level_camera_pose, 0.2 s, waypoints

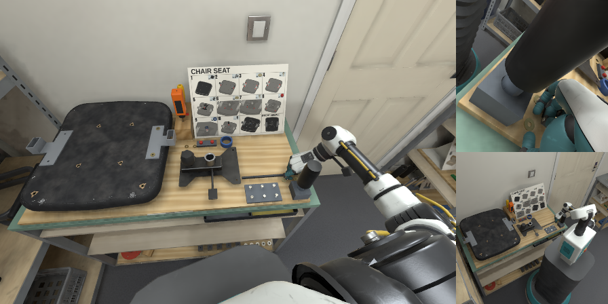R 268 666 399, -2 100 0, -99 -2 -12, 15, tips 17 26 106, 17 69 108, 7 44 74, -10 40 66, -22 39 60. Base. Head -20 50. Camera 677, 0 78 63, 100 0 0
R567666350498600500401498488015t500500500i500500500m500500500r500500500l500500500 B500500500 E500500

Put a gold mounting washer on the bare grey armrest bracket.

R567667350498600500401498488015i500499500
